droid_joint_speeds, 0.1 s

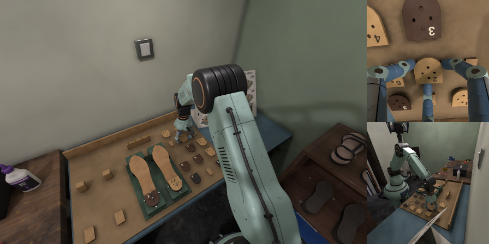R joints 13 40 87 3 46 -70, 535 -129 28, -1 1 -100, 58 82 0, 49, tips 0 -33 147, 29 17 147, -27 15 147. Torso joints 280. Base. Camera 43 167 676, 63 -38 -68, -52 -86 0

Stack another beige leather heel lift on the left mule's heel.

[0.00, 0.00, 0.00, 0.00, 0.00, 0.00, 0.78, 0.000, 0.018, -0.005, -0.022, -0.014, -0.004, 0.014, -0.013, -0.011, 0.000, 0.000, 0.000, 0.00]
